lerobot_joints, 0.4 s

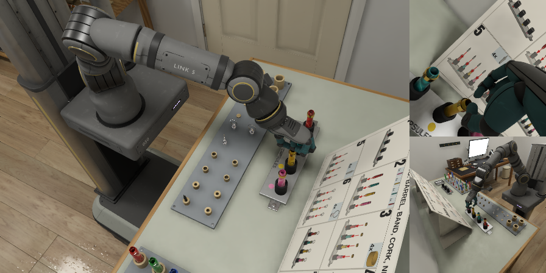R joints 39 30 52 91 -39 36 23, 592 23 947, 0 0 -100, 100 6 0, 5, tips 15 26 91, 16 49 92, 6 36 57. Torso joints 470. Base. Camera 731 -416 1636, -39 45 -80, 84 53 -12
{"j1.pos": 39.2, "j2.pos": 30.3, "j3.pos": 52.1, "j4.pos": 90.9, "j5.pos": -38.9, "j6.pos": 35.8, "j7.pos": 22.5, "grip.pos": 6, "thumb_x.pos": 15.2, "thumb_y.pos": 25.6, "thumb_z.pos": 90.6, "index_x.pos": 15.8, "index_y.pos": 49.1, "index_z.pos": 92.0, "middle_x.pos": 5.6, "middle_y.pos": 36.5, "middle_z.pos": 57.0, "t1.pos": 470.3, "forward.pos": 0.0, "left.pos": 0.0, "turn_left.pos": 0.0}

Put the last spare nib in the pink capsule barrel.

{"j1.pos": 57.8, "j2.pos": 22.7, "j3.pos": 62.7, "j4.pos": 99.6, "j5.pos": -28.4, "j6.pos": 34.3, "j7.pos": 11.2, "grip.pos": 12, "thumb_x.pos": 14.2, "thumb_y.pos": 23.6, "thumb_z.pos": 90.6, "index_x.pos": 14.9, "index_y.pos": 55.3, "index_z.pos": 91.9, "middle_x.pos": 5.6, "middle_y.pos": 36.4, "middle_z.pos": 62.0, "t1.pos": 470.6, "forward.pos": 0.2, "left.pos": 0.0, "turn_left.pos": 0.0}
